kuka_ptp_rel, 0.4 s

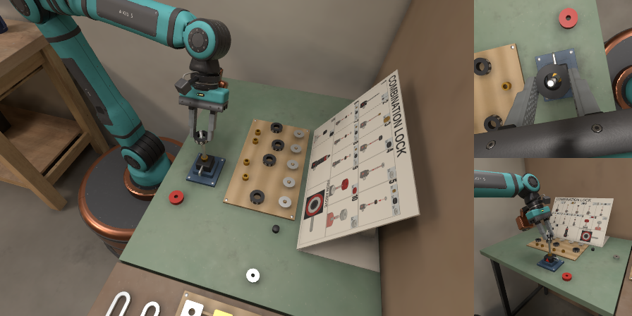R joints 30 -22 117 -25 81 -97, 346 -275 152, -14 -40 -91, -94 34 0, 37. Camera 406 -769 655, 4 63 -78, 100 -6 0

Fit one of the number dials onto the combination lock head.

PTP_REL {A1 0.02, A2 0.41, A3 5.19, A4 -0.58, A5 -5.07, A6 2.44}
GRIP(29.6)
